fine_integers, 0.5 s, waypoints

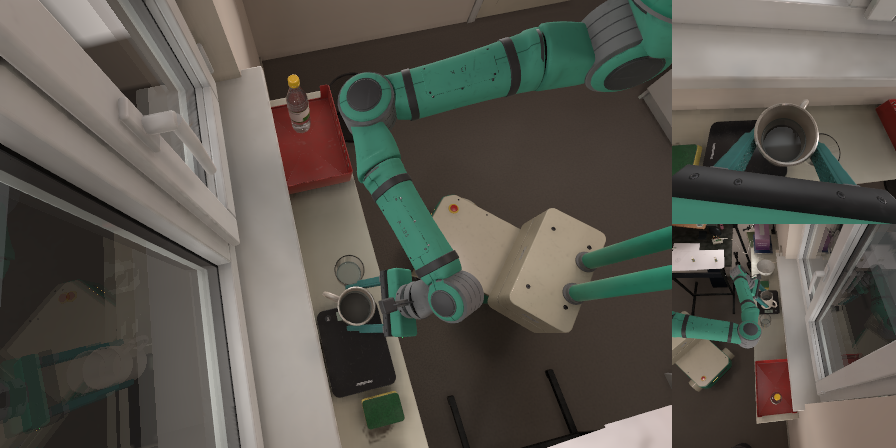R 227 579 886, 51 33 -80, 55 -84 1, 80. Camera 224 646 1686, 17 -26 -95, -85 -53 -1
22669,57889,88606,-27039,-8124,-9080,7968

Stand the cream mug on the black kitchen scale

16396,66199,82546,-27142,-7689,-9161,6967
